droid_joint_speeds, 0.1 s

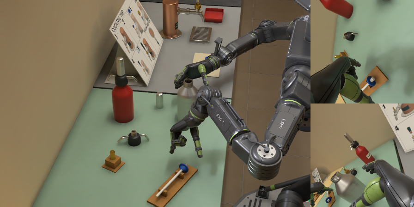R joints 49 48 -70 115 -132 9 -83, 449 12 115, -12 97 -20, 99 12 0, 96, tips 15 -12 123, 21 106 124, 4 106 125, -13 107 122, -28 104 102. L joints 33 77 -29 131 57 -92 15, 371 383 80, -15 49 -86, -91 27 31, 72, tips 15 12 123, 15 -105 124, 6 -44 75, -10 -40 66, -22 -39 60. Torso joints 354. Base. Camera 25 1679 1226, 27 -77 -57, -95 -31 -2

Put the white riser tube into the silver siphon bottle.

[-0.07, -0.03, -0.02, -0.09, -0.02, -0.18, -0.03, 0.00, 0.000, 0.000, 0.000, 0.000, 0.000, 0.000, 0.000, 0.000, 0.000, 0.000, 0.000, 0.000, 0.000, 0.000, 0.000, 0.00, 0.00, 0.00, 0.00, 0.00, 0.00, 0.00, 0.25, 0.000, 0.000, 0.000, 0.000, 0.000, 0.000, 0.000, 0.000, 0.000, 0.000, 0.000, 0.000, 0.000, 0.000, 0.000, 0.000, 0.000, 0.000, 0.00]
